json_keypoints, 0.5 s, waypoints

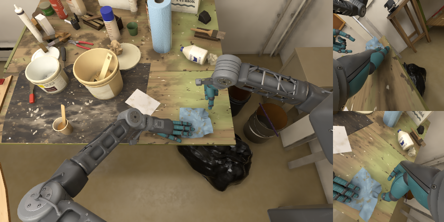R 515 22 899, -38 4 -92, 92 -7 -38, 29, tips 15 16 124, 15 77 126, 6 43 75, -10 40 66. L 451 196 762, 8 -19 -98, 16 97 -17, 34, tips 56 -104 74, 27 -148 91, 4 -158 95, -17 -147 95. Base. Camera 145 215 1587, 46 -3 -89, -13 -99 -4
{"right": {"points": [560.7, 17.4, 1009.9, 492.8, 23.7, 908.2, 537.6, 20.1, 889.7], "thumb": [15.1, 16.3, 124.5], "index": [15.3, 76.8, 125.6], "middle": [6.3, 43.3, 74.6], "ring": [-9.8, 40.2, 65.7]}, "left": {"points": [441.3, 218.7, 879.5, 455.6, 222.2, 757.4, 447.0, 169.6, 766.9], "thumb": [55.9, -104.0, 74.2], "index": [27.1, -147.9, 91.0], "middle": [4.4, -158.4, 95.3], "ring": [-17.4, -146.6, 95.4]}, "base": [0.0, 0.0, 0.000]}

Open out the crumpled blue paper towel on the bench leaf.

{"right": {"points": [559.8, 18.0, 1009.7, 491.9, 24.3, 908.0, 536.7, 20.7, 889.5], "thumb": [14.9, 16.3, 124.4], "middle": [6.3, 43.1, 74.1], "ring": [-9.9, 39.9, 66.3]}, "left": {"points": [439.1, 218.1, 869.2, 452.0, 221.2, 748.4, 446.1, 184.3, 752.7], "index": [27.1, -131.7, 108.6], "middle": [5.5, -138.8, 115.5], "ring": [-17.5, -139.7, 103.3]}, "base": [0.0, 0.1, 0.000]}
